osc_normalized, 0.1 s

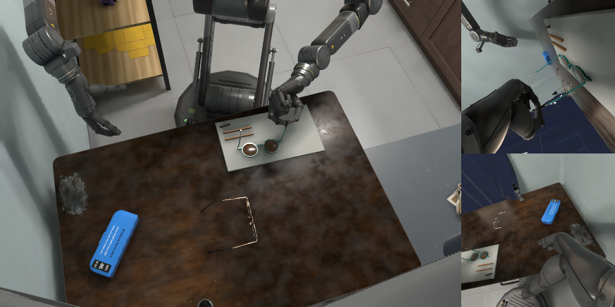R 476 -217 185, -29 68 -68, 93 4 -36, 96, tips 15 -12 123, 21 106 124, 4 106 125, -13 107 122, -28 104 102. L 415 222 132, 95 26 -15, -26 96 -3, 0, tips 17 -37 106, 19 -52 109, 7 -44 64, -10 -43 57, -22 -42 51. Base. Camera 966 149 1019, -44 -6 -89, -16 99 1

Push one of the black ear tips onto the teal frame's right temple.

[0.000, 0.000, 0.000, 0.000, 0.000, 0.000, -1.00, 0.000, 0.000, 0.000, 0.000, 0.000, 0.000, 0.000, 0.000, 0.000, 0.000, 0.000, 0.000, 0.000, 0.000, 0.000, -0.001, -0.002, -0.015, 0.000, 0.000, 0.000, 1.00, 0.000, 0.000, 0.000, 0.000, 0.000, 0.000, 0.000, 0.000, 0.000, 0.000, 0.000, 0.000, 0.000, 0.000, 0.000, 0.000, 0.000, 0.000]
